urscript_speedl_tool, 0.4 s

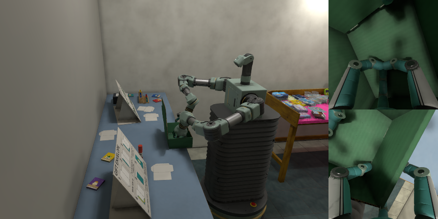R 131 873 1656, -35 94 -6, -11 2 99, 53, tips 0 -37 143, 29 17 143, -29 17 142. L 90 892 1510, -24 92 31, 96 17 23, 0, tips 0 6 132, 5 -3 132, -5 -3 132. Base. Camera 896, 0 40 92, 100 0 0

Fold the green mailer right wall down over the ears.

speedl(in_tool([0.007, -0.002, -0.002, 0.00, -0.01, 0.00]), a=5) # right
rq_move(166) # right
set_thumb([0.000, 0.005, -0.006]) # right
set_index([-0.004, -0.001, -0.006]) # right
set_middle([0.004, -0.001, -0.006]) # right
speedl(in_tool([0.013, -0.015, -0.026, 0.04, -0.01, 0.02]), a=5) # left
rq_move(241) # left
set_thumb([0.000, 0.000, 0.000]) # left
set_index([0.000, 0.000, 0.000]) # left
set_middle([0.000, 0.000, 0.000]) # left
set_base([0.000, 0.000, 0.000])
